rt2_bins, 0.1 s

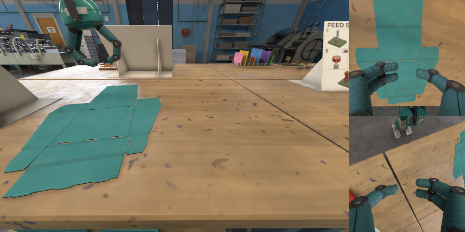R 330 -317 1098, 12 22 -97, 28 93 25, 32, tips 0 -25 130, 12 24 130, -12 24 130. L 571 210 1010, 2 -12 -99, 14 -98 12, 32, tips 0 25 129, 12 -24 130, -12 -24 130. Base. Head 0 32. Camera 198 0 1064, 85 0 -53, 0 -100 0

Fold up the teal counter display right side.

0 128 137 126 129 130 137 192 128 128 128 128 128 128 128 128 128 128 128 128 128 128 128 190 128 128 128 128 128 128 128 128 128 128 128 128 128 128
